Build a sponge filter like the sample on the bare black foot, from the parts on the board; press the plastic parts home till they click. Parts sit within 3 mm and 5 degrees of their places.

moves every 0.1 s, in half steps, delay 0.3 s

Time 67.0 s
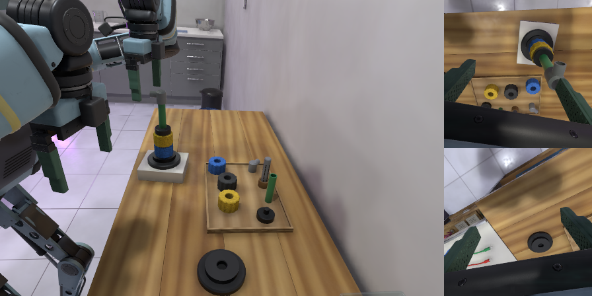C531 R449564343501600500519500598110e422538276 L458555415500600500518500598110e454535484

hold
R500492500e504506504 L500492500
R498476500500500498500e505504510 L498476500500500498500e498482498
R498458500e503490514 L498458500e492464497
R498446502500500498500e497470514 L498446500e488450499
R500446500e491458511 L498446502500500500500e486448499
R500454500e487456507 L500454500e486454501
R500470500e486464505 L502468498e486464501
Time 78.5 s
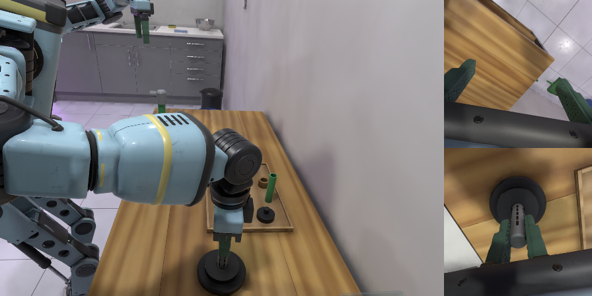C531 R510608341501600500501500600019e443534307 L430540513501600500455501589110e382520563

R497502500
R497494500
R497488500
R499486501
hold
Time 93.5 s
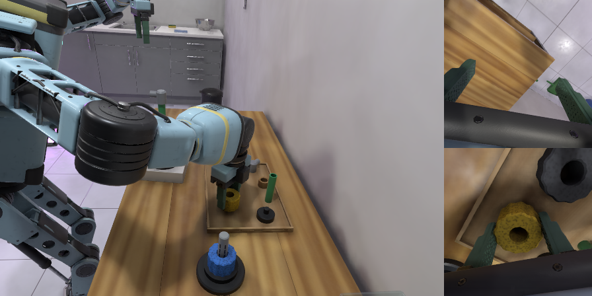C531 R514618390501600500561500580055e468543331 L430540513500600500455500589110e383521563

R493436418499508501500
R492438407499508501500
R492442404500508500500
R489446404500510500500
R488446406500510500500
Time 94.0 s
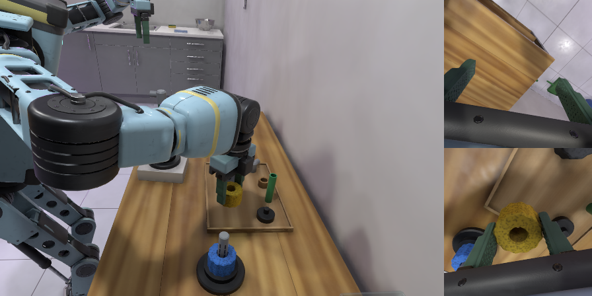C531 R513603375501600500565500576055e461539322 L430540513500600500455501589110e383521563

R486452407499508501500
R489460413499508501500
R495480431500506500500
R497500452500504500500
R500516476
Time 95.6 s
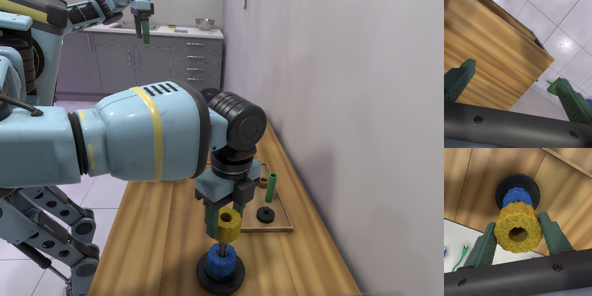C531 R509593341500600500573500568055e441533306 L430540513500600500455500589110e383521563

R501518499
R500532500
R499546499
R499548499
R500542497
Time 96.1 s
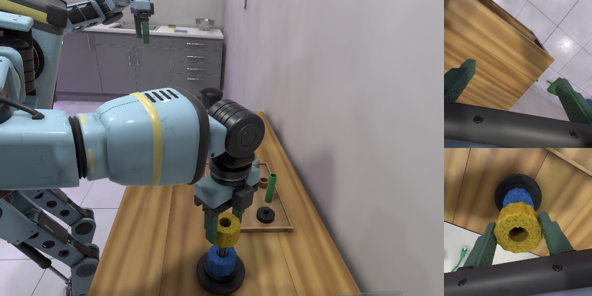C531 R509598341500600500573500569055e441534306 L430540513500600500455501589110e383521563

R500530497
R500518497
hold
hold
hold
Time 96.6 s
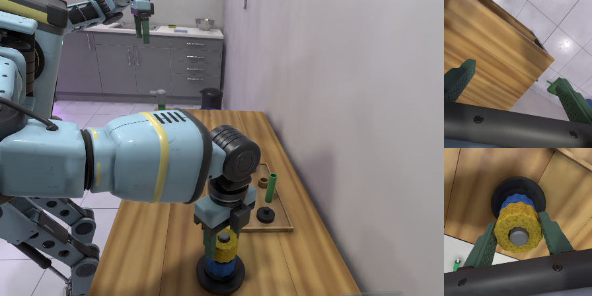C531 R509607341500600500573500569055e442534306 L430540513500600500455501589110e383521563

R499500499500500500518
hold
R500500500
hold
hold
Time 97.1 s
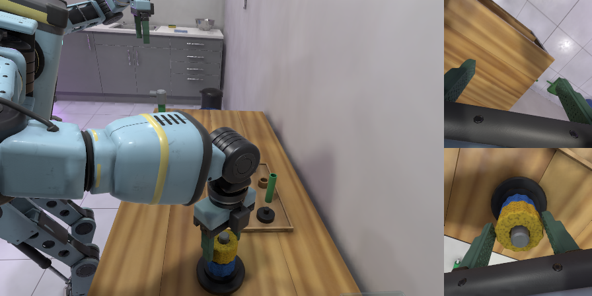C531 R508607341500600500573500569070e442535306 L430540513500600500455500589110e383521563

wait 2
R500480500
R501458501500504500500
R501438501500508500500
R503430505499508501500
R515446519499508501500
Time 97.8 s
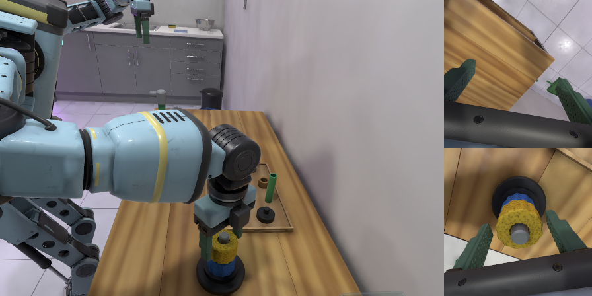C531 R509604341500600500573500568073e442534306 L430540513500600500455500589110e383521563

R529474539500510500490
R543504560500510500500e556504534
R554524575500508500500
R564536584500508500500
R563550586500510500500
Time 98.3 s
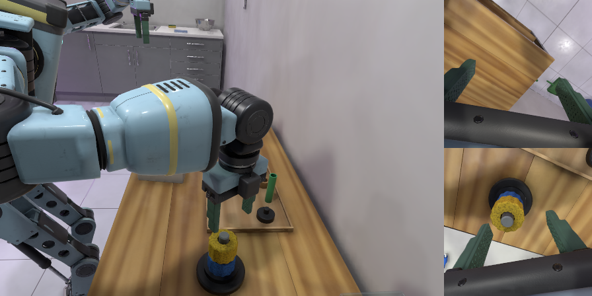C531 R513592347500600500579500562067e444534308 L430540513500600500455500589110e383521563

R566544585499510499500
R566540583499508499500
R560544577501508499500
R549550568501510499500e545518575
R529546542
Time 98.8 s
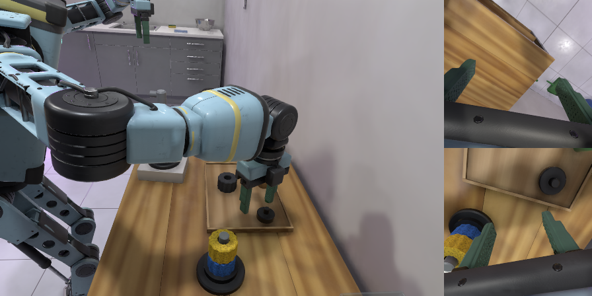C531 R532603371500600499584501555063e468539330 L430540513500600500455500589110e382520563

R514534520500504497500
R504518504
R500508500500502500500
hold
R501500501
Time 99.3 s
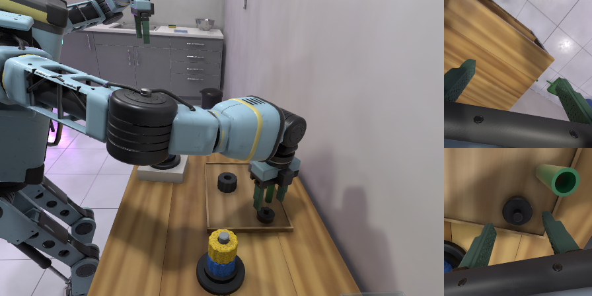C531 R539613382500600499587500550063e474543342 L430540513500600500455500589110e383520563

hold
R500504500
R497528500
R499552501
R499550501
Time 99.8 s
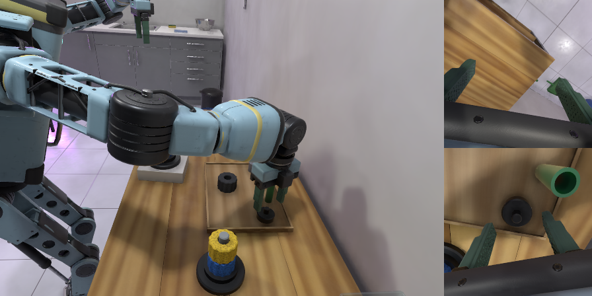C531 R539614382500600499587500549063e474543343 L430540513500600500455500589110e383520563

R500528500500500500460
R499512499500500500460
R500504500501500499460
R500502500501500499460
R500502500500500500490
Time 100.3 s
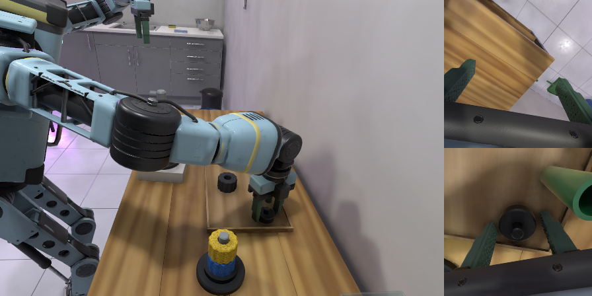C531 R539623382500600499587501549052e475547344 L430540513500600500455500589110e383520563

R500502500499500501490
R500502500500500500490
hold
hold
R500486500
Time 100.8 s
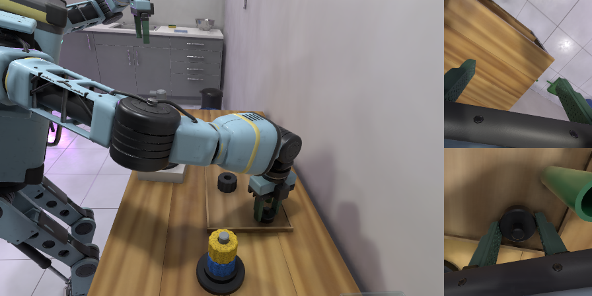C531 R539623382500600500587500549047e475547344 L430540513500600500455500589110e383520563

R497468497
R488448484500498500500
R474438466500496500500
R462434447500492500500
R449436431500490503500
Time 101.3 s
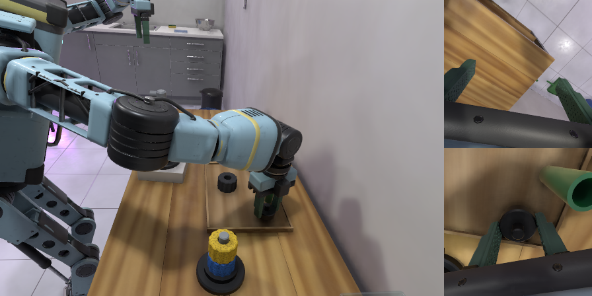C531 R538619381501600500587500550047e474546343 L430540513500600500455500589110e383520563

R444440421500490503500
R443444420500490500500
R443444420500488500500
R444444421500488503500
R446450422500490503500
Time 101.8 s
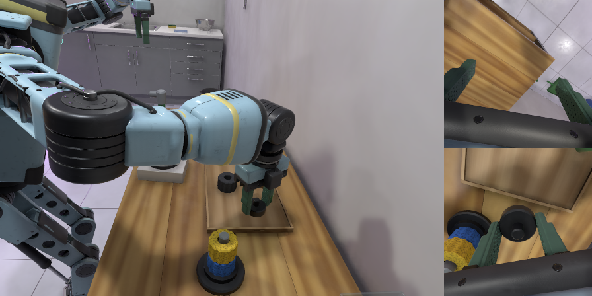C531 R526602365501600500583500556047e463538325 L430540513500600500455501589110e383520563

R449458425499490501500
R458478441499492501500
R472498462500494500500
R486516482
R494524495
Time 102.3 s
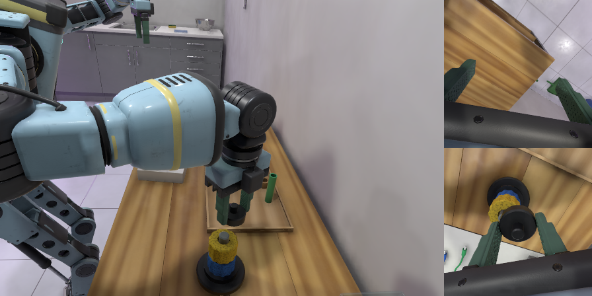C531 R512589344501600500577500564047e445534309 L430540513500600500455501589110e383520563

R499524499
R500520500
hold
R500504500
hold
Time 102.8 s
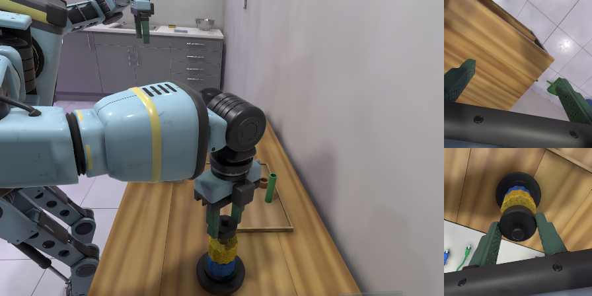C531 R509594341501600500576500566047e440533306 L430540513500600500455500589110e383520563

hold
R501506501
R503514500
R503518500
R500518500
R500518500
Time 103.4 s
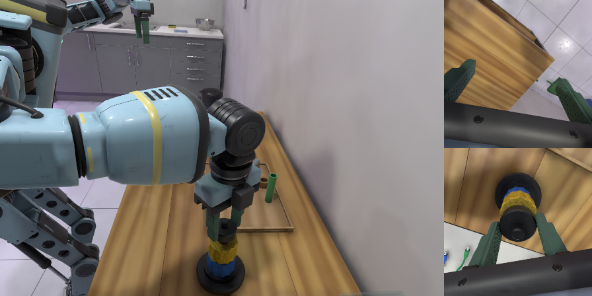C531 R509595341501600500576500566047e440533306 L430540513500600500455500589110e383520563

R500520500
R500520500
R500522500
R501522499
hold
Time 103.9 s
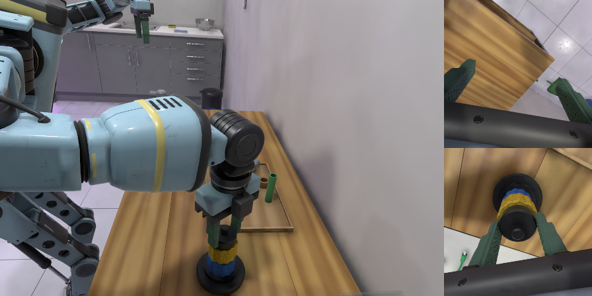C531 R509599341501600500576500565047e441534306 L430540513501600500455501589110e383520563

R499508499
R499496499
R499488499
R499482499
R500482500
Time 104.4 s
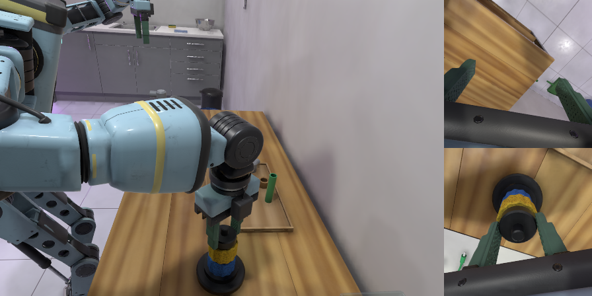C531 R509600341501600500576500566046e441534306 L430541513500600500455500589110e383521563

hold
hold
hold
R500506500
R499514501
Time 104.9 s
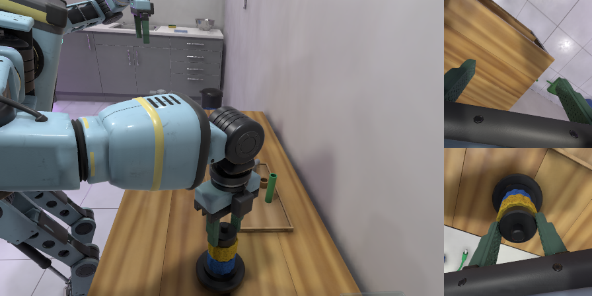C531 R509598341501600500576500566046e441533306 L430540513500600500455500589110e383520563

R500512500
R501504501500500500517
hold
hold
hold
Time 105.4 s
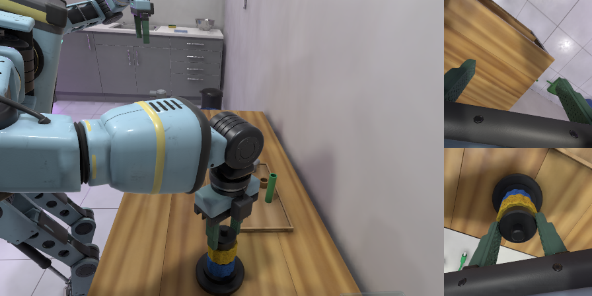C531 R509600341500600500576500565047e441534306 L430540513501600500455500589110e383520563

hold
hold
R500480500500498500500
R500458500
R501436501500498500500
R506428505500496500500
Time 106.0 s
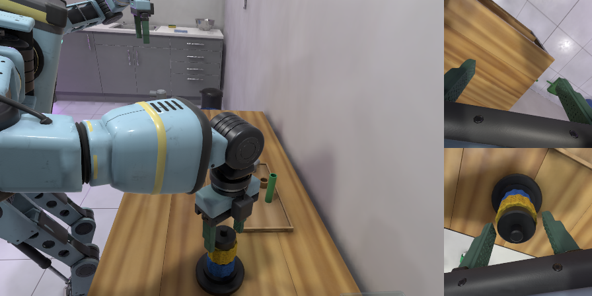C531 R509600341500600500575500566063e441534306 L430540513500600500455500589110e383520563

R517440526500496500500
R528464547499496501476
R541490571499496501500
R550508588500496500500e571502553
R552520595500496500500e571500561
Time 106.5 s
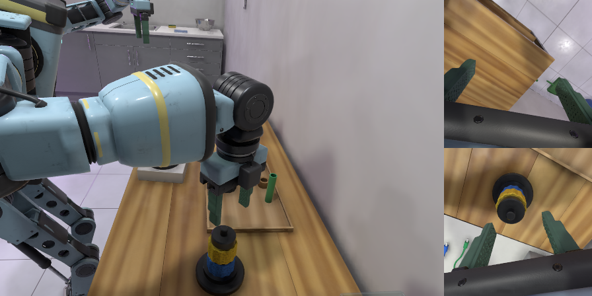C531 R512585344501600500573500568063e443533307 L430540513501600500455500589110e383520563

R555518595501496499500e569502567
R555524595500496500500e568508574
R558522597500496500500
R557522599500496500500
R554520599501496499500
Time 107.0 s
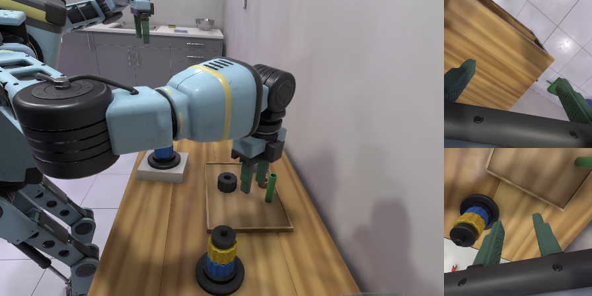C531 R527588370500600500571500571039e464534326 L430540513500600500455500589110e382520563

R548526588500496497500
R540530576500496497500
R525532550500496500500
R514530523
R506518505
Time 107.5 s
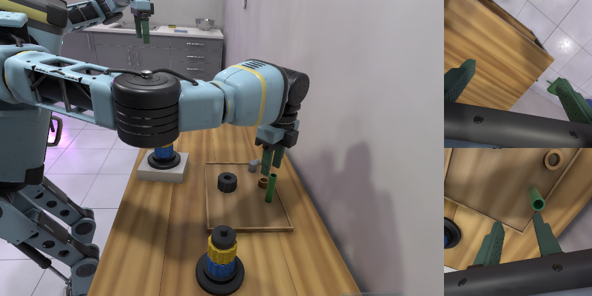C531 R540595395500600500568500573039e478538350 L430540513500600500455500589110e383520563

R501506501
hold
hold
R503526500
R504550501
R501556501
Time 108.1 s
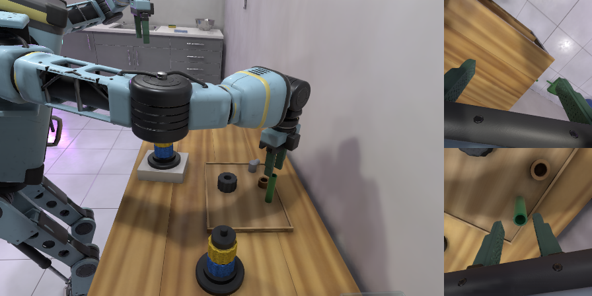C531 R542599398500600500567500574039e479539354 L430540513500600500455500589110e383520563

R501544501
R501532501
R501518501501500499460
R500508500
R500504497
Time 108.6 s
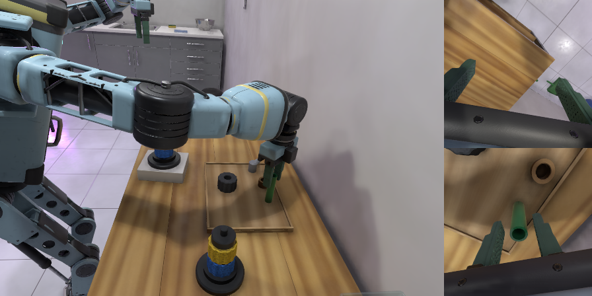C531 R543610398500600500567500574039e480544356 L430540513500600500455500589110e383521563

hold
hold
R500502500
hold
hold
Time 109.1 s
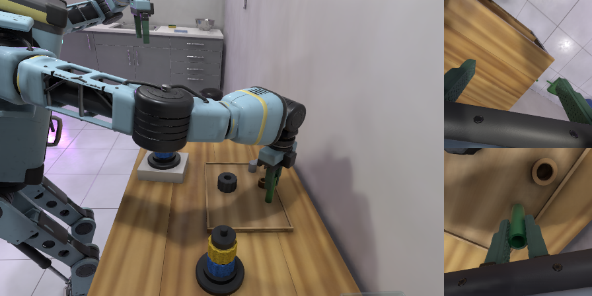C531 R543611398500600500567500574019e479545356 L430540513500600500455500589110e383520563

R500484500
R500464500
R503448500
R500446497
R494446486
R481450470499498501500
R470452446
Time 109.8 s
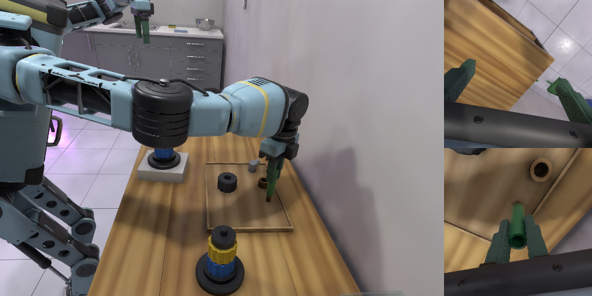C531 R543604398501600500567499574019e479542355 L430540513500600500455500589110e383520563

R460452427500498500500e466474421
R454452419
R450456418
R449462422
R450460424499498501500
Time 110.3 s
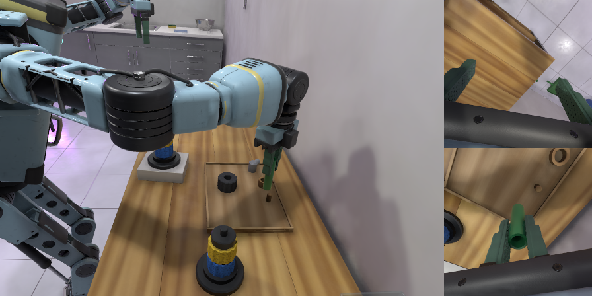C531 R536590385501600500566499575019e475536342 L430540513501600500455501589110e383520563

R452458422
R453458421501498501500
R454462419
R453466418499498501500
R454472422499498501500
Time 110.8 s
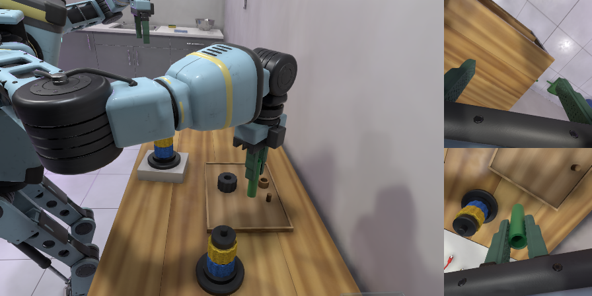C531 R523579364501600500565500576019e461533322 L430540513500600500455501589110e382520563

R459478429
R469494445
R478510464
R491520484
R498526496
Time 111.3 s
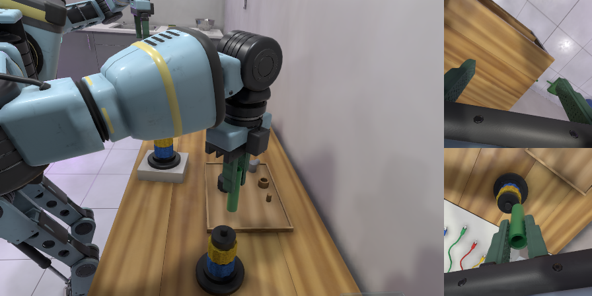C531 R510572343501600500564500577019e443531307 L430540513500600500455501589110e382520563

R501526501
R501520501
R501510501
R500504500
hold
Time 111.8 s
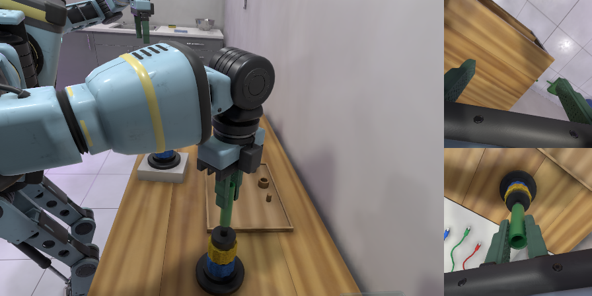C531 R509577341500600500564500577019e441532306 L430540513500600500455500589110e382520563

hold
R500506500
R500512500
R499516499
R499516499
R500524500
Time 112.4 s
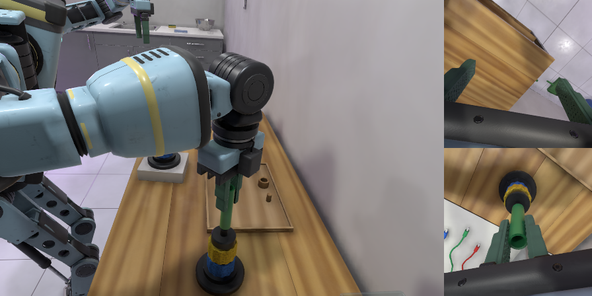C531 R509579341500600500564500577019e441532306 L430540513500600500455500589110e382520563

R501530499
R501528499
R500522500
hold
R503522500500498500500
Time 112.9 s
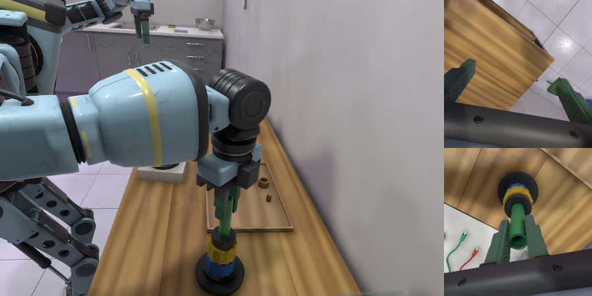C531 R509584341500600500564500577020e440532306 L430540513501600500455501589110e382520563

R501514499
R501504499
R501496499
R501488499
hold
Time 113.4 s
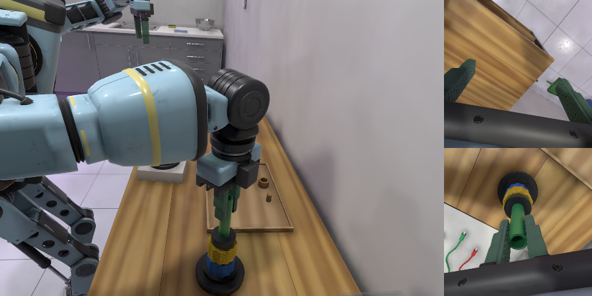C531 R509584341501600499564500577020e440532306 L430541513500600500455501589110e382520563

hold
R499494501
hold
hold
hold
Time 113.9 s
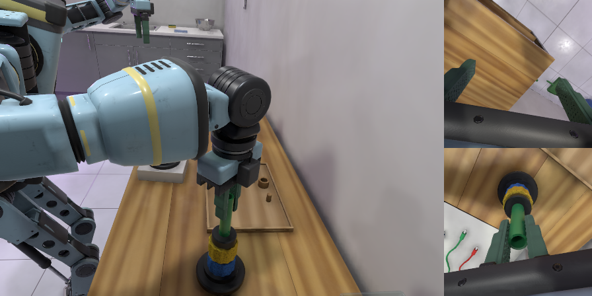C531 R509583340501600500564500577019e440532306 L430540513500600500455500589110e382520563

R500504500
R500510500
hold
R499502501500500500520
hold
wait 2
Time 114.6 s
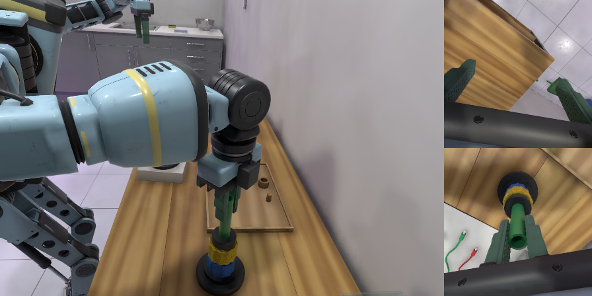C531 R509584340501600500564500577019e440532306 L430540513500600500455500589110e382520563

hold
hold
R500480503500500500522
R503458508
R507444522
R511442539
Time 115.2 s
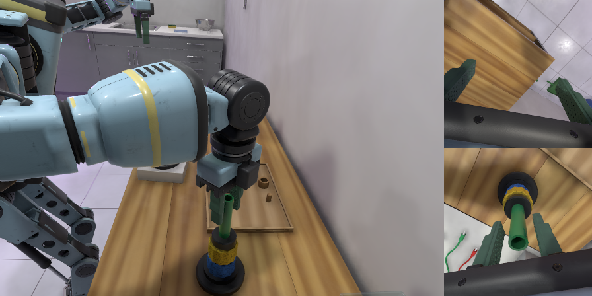C531 R509584341501600500564500577039e440532306 L430540513500600500455500589110e382520563

R518456564
R525476584
R530502599e564498549
R532520606e564494554
R532528606
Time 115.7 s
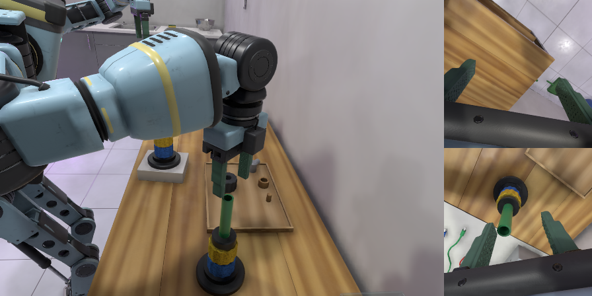C531 R511571349501600500564499577061e447532309 L430540513500600500455500589110e382520563

R529528603
R527528605
R527532608
R529532606
R529530606
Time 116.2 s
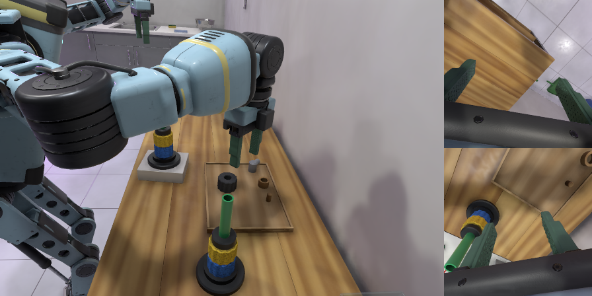C531 R520576379500600500564500577061e466532328 L430540513501600500455500589110e383520563

R529528603
R529530603
R529536603
R529540603
R527556596
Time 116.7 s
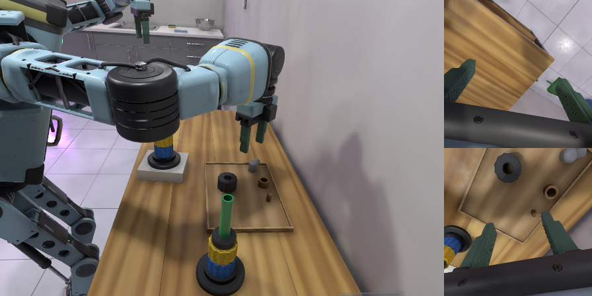C531 R528584408500600500564500577061e479535352 L430540513500600500455500589110e383520563

R522572584
R518584561
R514584539
R508568518
R505544507
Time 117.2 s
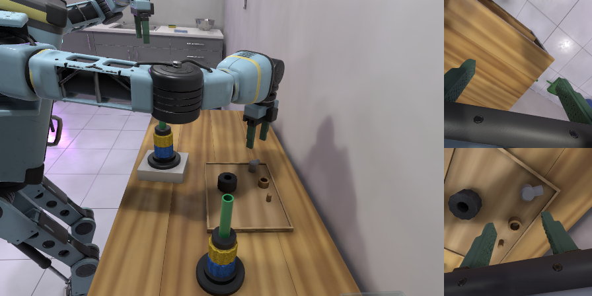C531 R534599433500600499564500577061e483542378 L430540513500600500455500589110e383520563

R503520500
hold
hold
hold
R501508501
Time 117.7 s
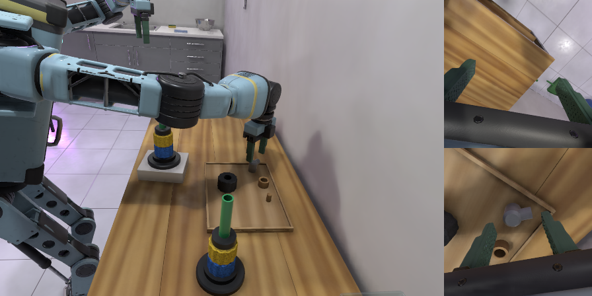C531 R536612437500600500564500577061e482547383 L430540513500600500455500589110e383520563

R501518501
R500534500
R501544499
R500540500
R501524501500500500460
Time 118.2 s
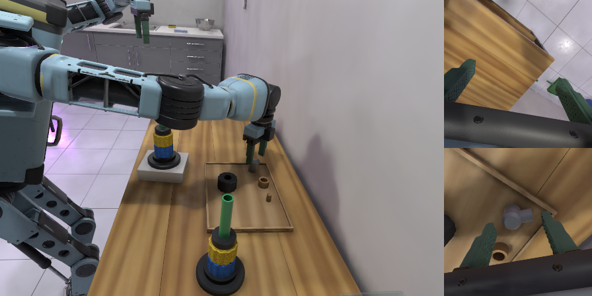C531 R536616437501600500564500577061e482549383 L430540513500600500455500589110e383520563

R501512501500500500460
R500506500500500500460
R499502499500500500490
R499502499500500500490
R500502500500500500490
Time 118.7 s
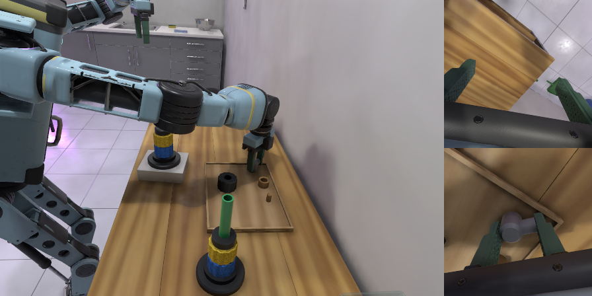C531 R537622437501600500564500577043e481552385 L430540513500600500455500589110e383520563

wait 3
R500486500
R498468496
R498450482
R492446464
R485440441
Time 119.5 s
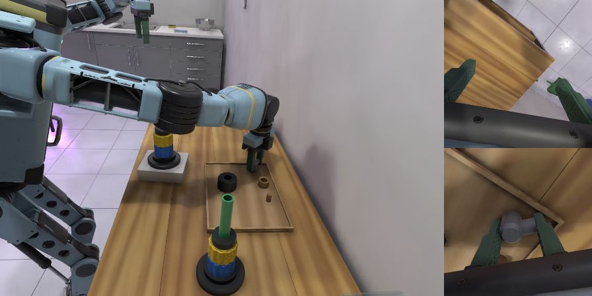C531 R536620437501600500564500577043e481550384 L430541513500600500455500589110e383520563

R479440425e497464407
R475442416e490464403
R472448411
R473450407
R475448405
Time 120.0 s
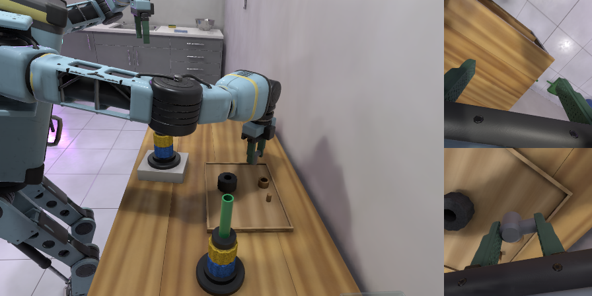C531 R533607425501600500564499577043e482543368 L430540513500600500455501589110e383520563

R473448407
R473450407
R476448409
R479450409
R479452409
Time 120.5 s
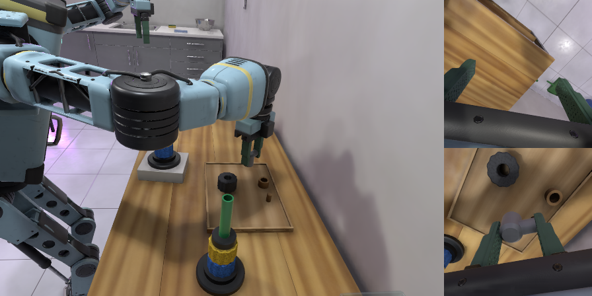C531 R525591398501600500564499577043e473536338 L430540513500600500455501589110e382520563

R478452411
R478450411
R476448409
R475450408
R475452408
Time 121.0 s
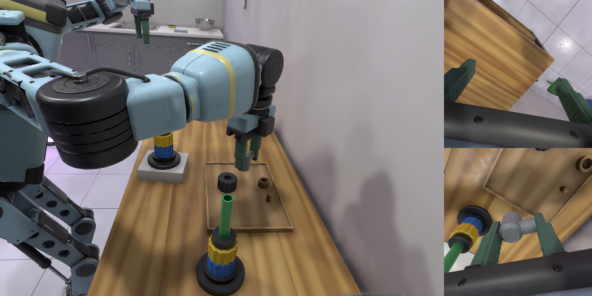C531 R519578374501600500564499577043e461532321 L430540513500600500455501589110e382520563

R475456411
R476464419
R482484436
R490504457
R496520478
